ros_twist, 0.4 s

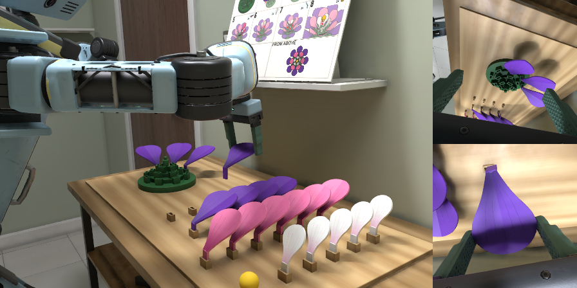R 564 -250 141, 17 3 -98, -13 99 1, 82. L 401 203 225, 2 -44 -90, 100 8 -2, 110. Base. Camera 4 -1014 351, 52 83 -21, 84 -53 -4

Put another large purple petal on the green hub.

right_twist: {linear: {x: -0.136, y: 0.224, z: 0.037}, angular: {x: 0.00, y: 0.00, z: 1.50}}
right_gripper: {position: 0.073}
left_twist: {linear: {x: 0.000, y: 0.000, z: 0.000}, angular: {x: 0.00, y: 0.00, z: 0.00}}
left_gripper: {position: 0.110}
cmd_vel: {linear: {x: 0.000, y: 0.000}, angular: {z: 0.000}}
